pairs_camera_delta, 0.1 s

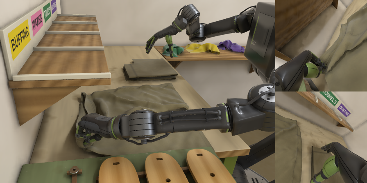R 105 -185 1104, -12 89 44, -96 -22 18, 96, tips 15 -12 123, 21 104 125, 4 107 125, -12 106 122, -28 104 102. L -157 149 686, -54 72 43, 68 68 -27, 0, tips 16 -47 123, 26 -50 126, 6 -49 126, -10 -43 56, -22 -42 51. Base. Camera 477, 5 -90 -44

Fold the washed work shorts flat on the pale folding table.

R: position x=-11 y=+7 z=-17 rotation rx=+0.2 ry=-1.7 rz=-1.0 grip=-1 index index_x=+0 index_y=+1 index_z=+0 little little_x=+1 little_y=+0 little_z=-1 | L: position x=+8 y=+12 z=-24 rotation rx=+0.1 ry=-2.4 rz=-0.9 thumb thumb_x=+5 thumb_y=-34 thumb_z=-21 index index_x=-9 index_y=+21 index_z=-11 middle middle_x=-2 middle_y=+19 middle_z=-12 | base forward=-4 left=-1 turn_left=-1.9
